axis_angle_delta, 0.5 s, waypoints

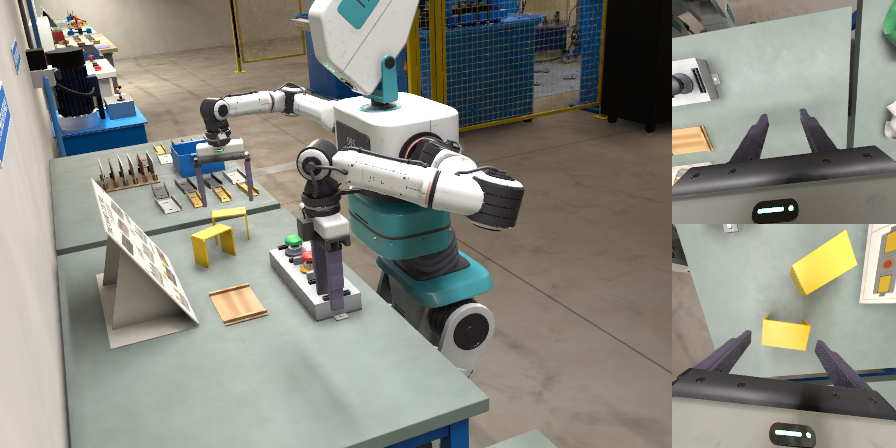R 382 -401 972, 0 0 -100, 98 -21 0, 120. L 361 380 1018, 1 0 -100, -2 100 0, 59. Base. Camera 715 1454 1606, -31 -88 -37, -93 36 -8

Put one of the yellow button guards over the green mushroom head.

right position: 0.3 0.2 -4.8; rotation: -0.56 -0.40 0.72 0.5
left position: 0.0 0.0 0.0
base: 0.0 0.0 0.0
